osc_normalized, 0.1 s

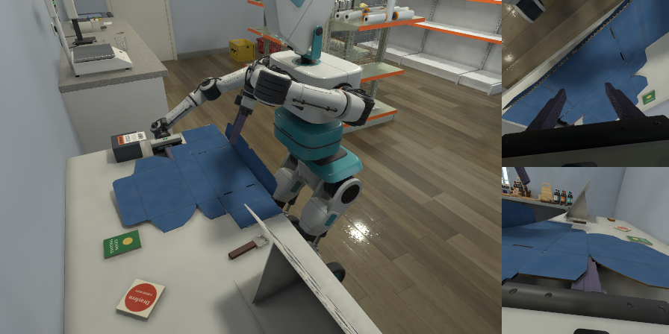R 544 -174 811, 0 98 -17, 100 0 1, 0. L 333 -71 937, 43 -4 -90, 43 88 17, 85. Base. Camera 748 871 1522, -38 -72 -58, -88 47 -1

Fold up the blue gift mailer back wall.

[0.000, 0.000, 0.000, 0.000, 0.000, 0.000, 1.00, 0.014, -0.001, -0.031, -0.022, -0.008, 0.070, -0.33, 0.000, 0.000, 0.000]
